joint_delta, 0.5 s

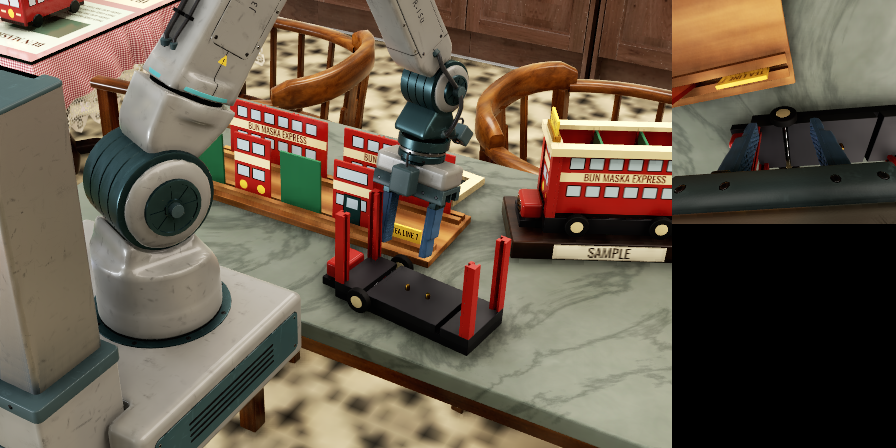R joints 24 29 0 123 -6 40 -12, 391 -158 58, -22 3 -98, -13 -99 0, 56. Torso joints 505. Base. Camera -647 -651 774, 74 43 -52, 51 -86 1

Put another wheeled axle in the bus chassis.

R473358511487530660547500 B500500500
